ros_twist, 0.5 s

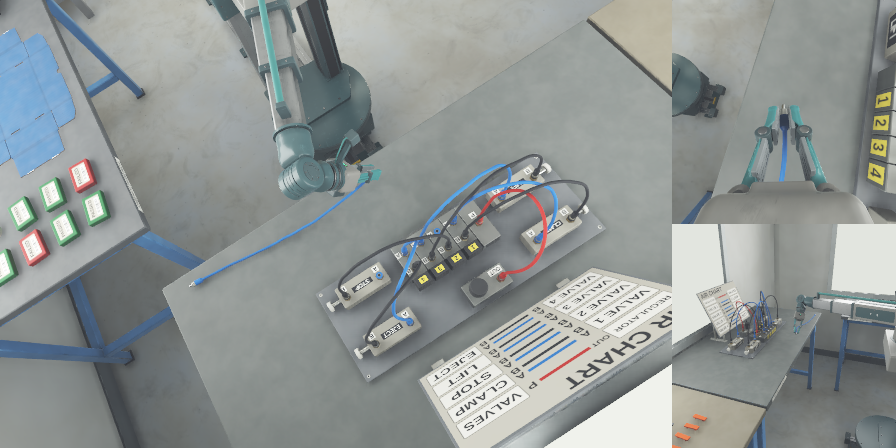R 704 -93 59, -2 65 -76, 94 27 20, 12. Base. Camera 1158 -243 1066, -36 1 -93, 51 84 -19

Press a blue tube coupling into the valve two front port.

twist: {linear: {x: 0.007, y: 0.002, z: 0.002}, angular: {x: -0.03, y: -0.05, z: 0.03}}
gripper: {position: 0.000}
cmd_vel: {linear: {x: 0.000, y: 0.000}, angular: {z: 0.000}}
